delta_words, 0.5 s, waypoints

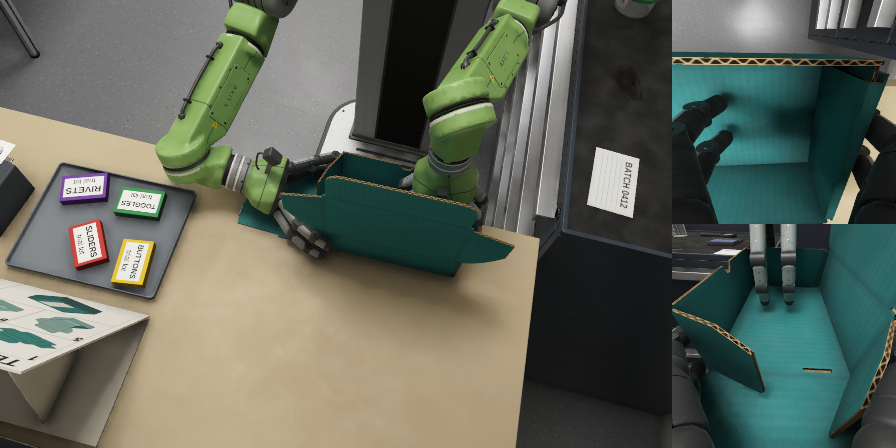R 14 815 465, 94 26 -20, -20 -5 -98, 126, tips 18 -85 141, 18 85 140, -18 85 140, -18 -84 140. L 180 810 439, 6 100 -8, 97 -8 -24, 100, tips 18 58 147, 18 -58 147, -18 -58 147, -18 58 147. Base. Camera 841, 2 88 47, 100 -2 0

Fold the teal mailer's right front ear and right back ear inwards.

R away 1 tipaway 0t501501500i500498500m500499500r500499500 L right 1 down 18 tipaway 0 open 1t500500500i500500500m500500500r500500500 B500500500
